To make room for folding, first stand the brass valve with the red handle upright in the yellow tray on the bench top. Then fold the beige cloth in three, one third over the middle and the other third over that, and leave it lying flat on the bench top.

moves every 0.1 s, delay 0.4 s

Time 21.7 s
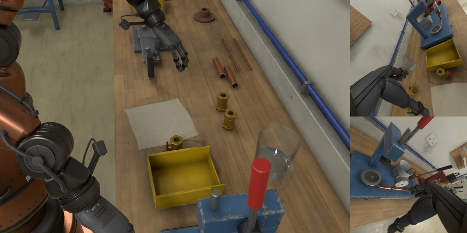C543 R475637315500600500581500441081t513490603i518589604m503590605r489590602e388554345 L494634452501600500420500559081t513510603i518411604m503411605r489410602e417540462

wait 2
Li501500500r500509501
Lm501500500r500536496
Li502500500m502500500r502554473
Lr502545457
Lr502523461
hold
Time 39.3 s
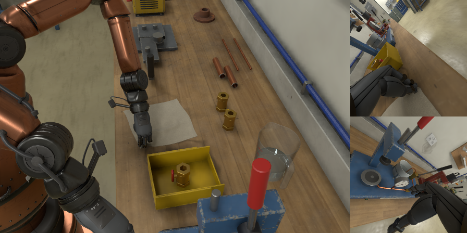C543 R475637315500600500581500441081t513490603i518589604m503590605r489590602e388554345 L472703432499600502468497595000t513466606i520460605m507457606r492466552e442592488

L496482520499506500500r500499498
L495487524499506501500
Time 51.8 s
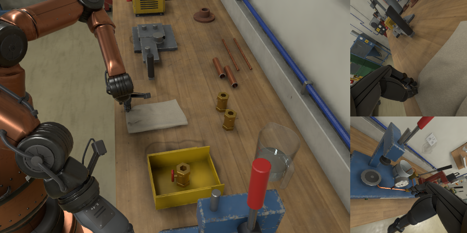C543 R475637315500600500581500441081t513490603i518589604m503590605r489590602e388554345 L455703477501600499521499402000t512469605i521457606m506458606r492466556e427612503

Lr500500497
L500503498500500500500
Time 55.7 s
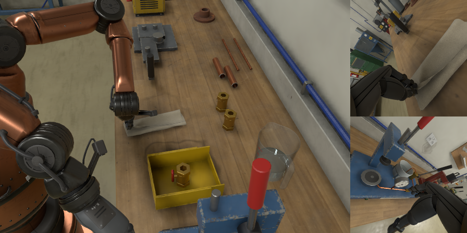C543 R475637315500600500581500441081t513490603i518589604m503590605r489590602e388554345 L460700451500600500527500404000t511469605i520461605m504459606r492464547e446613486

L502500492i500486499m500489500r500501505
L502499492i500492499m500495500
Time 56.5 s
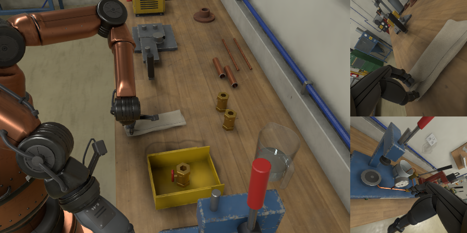C543 R475637315500600500581500441081t513490603i518589604m503590605r489590602e388554345 L461700446500600500527500404020t512476605i520444605m505444605r492466555e449614482

L509456506t500520500i500481500m500481500e493465507
L513454511e489463509
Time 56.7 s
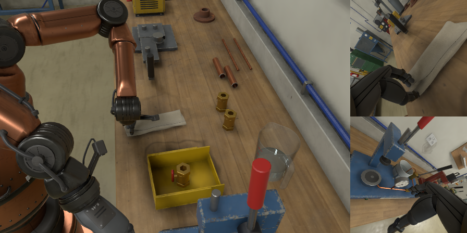C543 R475637315500600500581500441081t513490603i518589604m503590605r489590602e388554345 L462698445500600500527500404019t512476605i520444605m505445605r492466555e450610480

L516454515501500500500e488456504
L517456516e487452499
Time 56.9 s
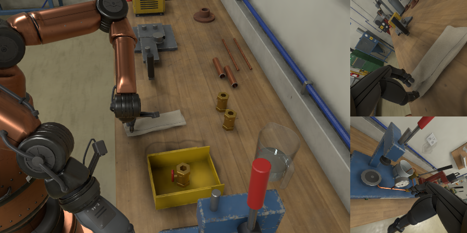C543 R475637315500600500581500441081t513490603i518589604m503590605r489590602e388554345 L462692445500600500527500404024t512479605i520442605m505442605r492466555e450604481

L516459515500500500500m500499500
L512469511
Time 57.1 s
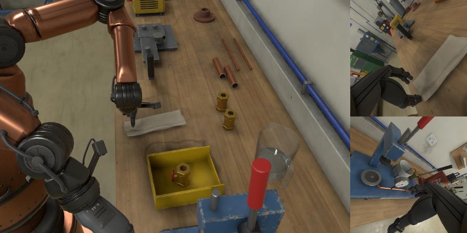C543 R475637315500600500581500441081t513490603i518589604m503590605r489590602e388554345 L465682446500600500527500404051t512492605i520428605m505429606r492466555e447596483

L507480508
L504489504
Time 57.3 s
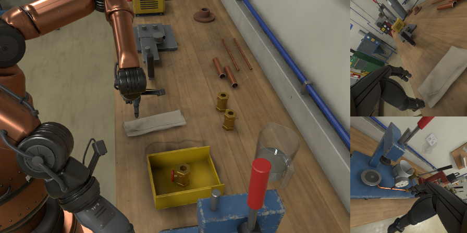C543 R475637315500600500581500441081t513490603i518589604m503590605r489590602e388554345 L468672450500600500527500404059t512496605i520425605m505425605r492466555e444585482

hold
hold
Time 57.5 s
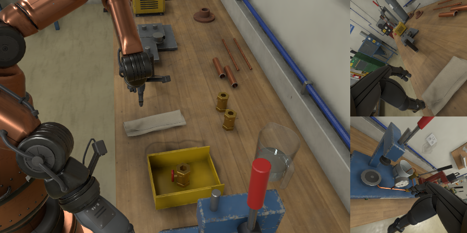C543 R475637315500600500581500441081t513490603i518589604m503590605r489590602e388554345 L472663453500600500527500404060t512497605i520425605m505425605r492466555e442579483

hold
hold
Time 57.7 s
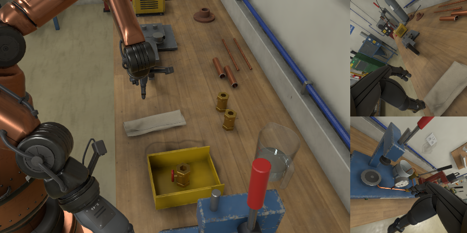C543 R475637315500600500581500441081t513490603i518589604m503590605r489590602e388554345 L473660455500600500527500404060t512497605i520425605m505425605r492466555e440576483

hold
hold
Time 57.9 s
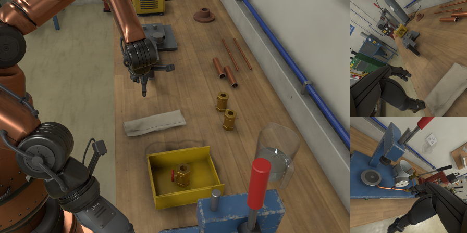C543 R475637315500600500581500441081t513490603i518589604m503590605r489590602e388554345 L473659454500600500527500404060t512497605i520425605m505425605r492466555e440576483

hold
hold
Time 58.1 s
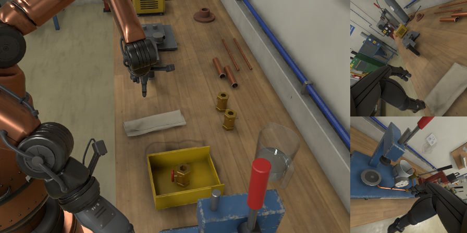C543 R475637315500600500581500441081t513490603i518589604m503590605r489590602e388554345 L473659454500600500527500404060t512497605i520425605m505425605r492466555e440576483

hold
hold
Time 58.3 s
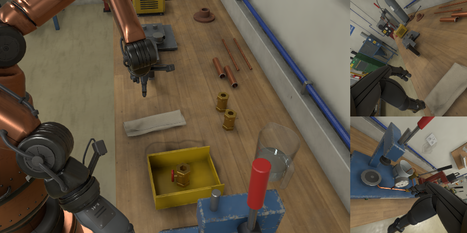C543 R475637315500600500581500441081t513490603i518589604m503590605r489590602e388554345 L473659454500600500527500404060t512497605i520425605m505425605r492466555e440576483

hold
hold
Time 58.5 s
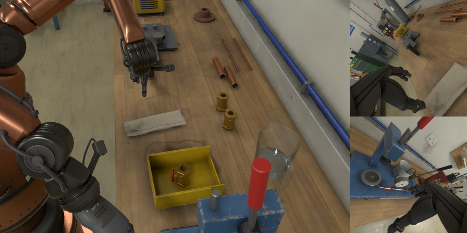C543 R475637315500600500581500441081t513490603i518589604m503590605r489590602e388554345 L473659454500600500527500404060t512497605i520425605m505425605r492466555e440577483

done
